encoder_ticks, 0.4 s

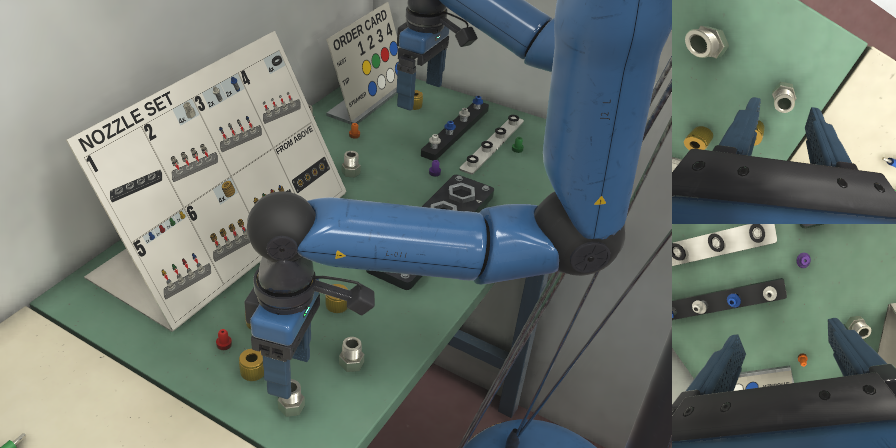R joints 3 7 102 0 -109 -3, 474 -234 131, 0 0 -100, 0 100 0, 94. L joints 37 -12 111 0 -99 -22, 303 384 73, 0 0 -100, -26 97 0, 52. Torso joints 831. Base. Camera -109 891 812, 44 -65 -62, -82 -57 1
2080,2126,3205,2048,813,2016,94,2469,1908,3317,2048,920,1798,52,831,0,0,2048

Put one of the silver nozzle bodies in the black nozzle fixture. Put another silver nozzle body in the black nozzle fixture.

2064,2133,3187,2047,822,1997,54,2468,1910,3314,2048,920,1798,52,831,0,0,2048
